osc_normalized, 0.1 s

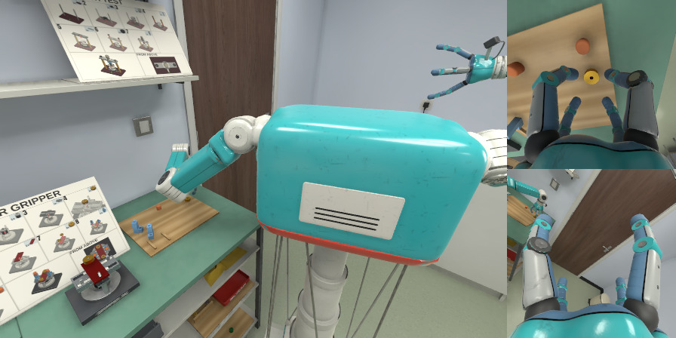R 364 -235 620, 31 94 -14, 94 -33 -8, 126, tips 0 -73 123, 72 0 123, 0 72 123, -72 0 123. L 244 669 63, 0 1 -100, 99 17 0, 53, tips 0 33 123, 33 0 123, 0 -34 123, -33 0 123. Base. Camera -559 65 668, 85 28 -45, 31 -95 1

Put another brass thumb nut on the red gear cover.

[0.000, 0.000, 0.000, 0.000, 0.000, 0.000, -1.00, 0.000, 0.000, 0.000, 0.000, 0.000, 0.000, 0.000, 0.000, 0.000, 0.000, 0.000, 0.000, 0.001, 0.003, -0.029, 0.000, 0.000, 0.000, 0.21, 0.000, -0.016, 0.000, -0.017, 0.000, 0.000, 0.000, 0.019, 0.000, 0.017, 0.000, -0.001, 0.000, 0.000, 0.000]
